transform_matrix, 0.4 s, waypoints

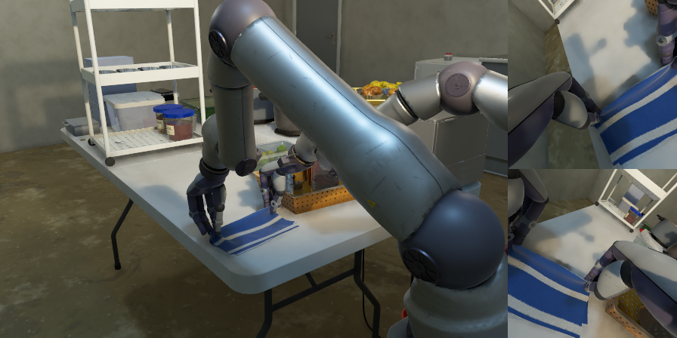R 623 266 37, 4 12 -99, 90 42 9, 0, tips 17 41 137, 23 56 138, 5 53 137, -12 53 134. L 552 420 32, -17 -5 -98, -90 -41 18, 0, tips 16 -41 138, 23 -54 138, 5 -53 138, -12 -53 134. Camera -368 519 481, 93 -20 -32, -22 -98 -3
right matrix: -0.430 0.902 0.041 0.623 0.898 0.423 0.118 0.266 0.089 0.087 -0.992 0.037; gripper: 0.000; thumb: 0.017 0.041 0.137; index: 0.023 0.056 0.138; middle: 0.005 0.053 0.137; ring: -0.012 0.053 0.134
left matrix: 0.412 -0.895 -0.168 0.552 -0.911 -0.410 -0.052 0.420 -0.022 0.175 -0.984 0.032; gripper: 0.000; thumb: 0.016 -0.041 0.138; index: 0.023 -0.054 0.138; middle: 0.005 -0.053 0.138; ring: -0.012 -0.053 0.134

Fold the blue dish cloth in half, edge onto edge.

right matrix: -0.429 0.902 0.047 0.628 0.899 0.422 0.117 0.269 0.086 0.092 -0.992 0.033; thumb: 0.020 0.068 0.125; index: 0.022 0.038 0.130; middle: 0.005 0.047 0.134
left matrix: 0.413 -0.896 -0.164 0.557 -0.911 -0.410 -0.050 0.422 -0.022 0.170 -0.985 0.028; thumb: 0.019 -0.071 0.125; index: 0.022 -0.038 0.131; middle: 0.005 -0.044 0.133
